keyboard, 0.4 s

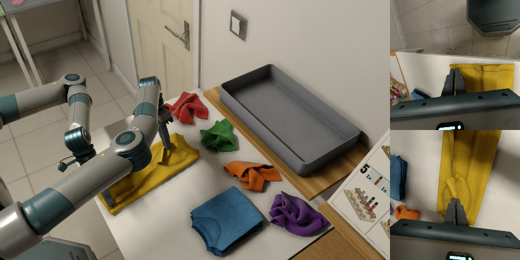R -110 1044 908, 21 95 -25, -61 32 73, 4. L -306 1075 664, 32 87 -38, -56 50 67, 4. Base. Camera 1115, 0 73 69, 100 0 0

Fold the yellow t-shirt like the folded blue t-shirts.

R> a13 f22 w15 k2 l2 x3 L> a5 f8 w5 k4 l3 z2
